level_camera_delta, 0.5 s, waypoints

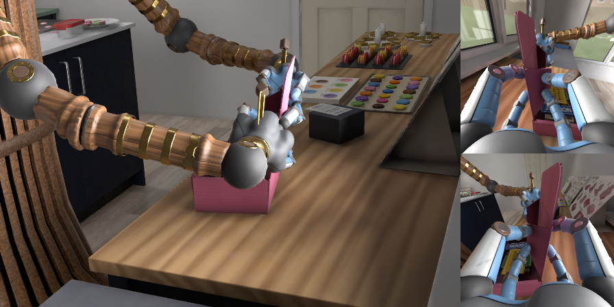R 63 431 1329, 21 10 97, 61 77 -21, 46, tips 0 -29 179, 44 0 179, 0 36 179, -35 0 179. L 96 432 1515, -12 11 -99, -65 -76 -1, 43, tips 0 27 179, 41 -1 179, 0 -36 179, -28 0 179. Base. Camera 1411, -2 34 94, 100 5 0

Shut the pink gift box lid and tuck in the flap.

R503499503500500500483t500506497i488500497m499488497r511500497 L500499496498500500479t500490500i500501500m500501500r506500500 B500500500
